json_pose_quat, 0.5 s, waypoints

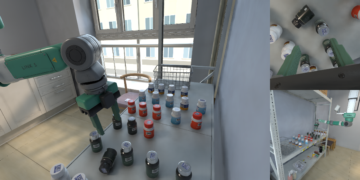R 692 7 196, 10 11 -99, 20 97 13, 60. Base. Camera 935 -256 457, -44 80 -40, 89 46 -6
{"arm": {"position": [0.692, 0.007, 0.196], "rotation": [0.042, 0.105, 0.992, 0.061], "gripper": 0.060}, "base": [0.000, 0.000, 0.000]}

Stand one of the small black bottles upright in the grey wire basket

{"arm": {"position": [0.677, -0.001, 0.158], "rotation": [-0.043, 0.385, 0.915, 0.108]}}
